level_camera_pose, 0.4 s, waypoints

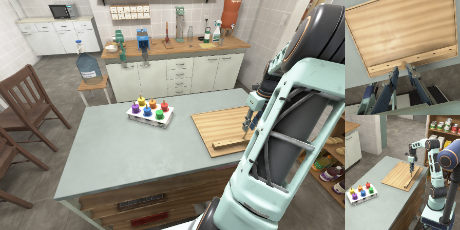R 367 512 489, 0 100 -1, 97 0 23, 28. Base. Camera 643, 0 67 74, 100 0 0
R592628372500600499597500523028 B500500500

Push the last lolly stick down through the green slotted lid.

R592630372500600499597500523028
